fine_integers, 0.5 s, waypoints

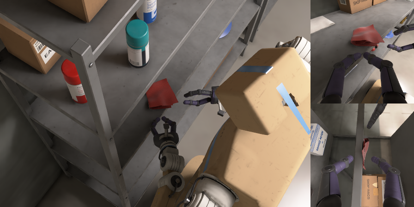R 316 -163 948, 76 65 -1, 1 0 100, 45, tips 0 -31 146, 0 31 147. L 347 -20 973, 61 -63 -47, -72 -69 0, 4, tips 0 11 146, 0 -10 147. Camera 8 523 2578, 23 -34 -91, -83 -56 0
31649,-16312,94800,8032,17158,17000,4548,0,-3139,14612,0,3069,14673,34749,-2042,97328,22040,-9412,13263,379,0,1051,14642,0,-988,14653

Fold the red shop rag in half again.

33334,-14836,94910,8044,17170,16982,1848,0,-1844,14616,0,1757,14681,34757,-2018,97331,21992,-9485,13235,376,0,1074,14652,0,-1021,14666
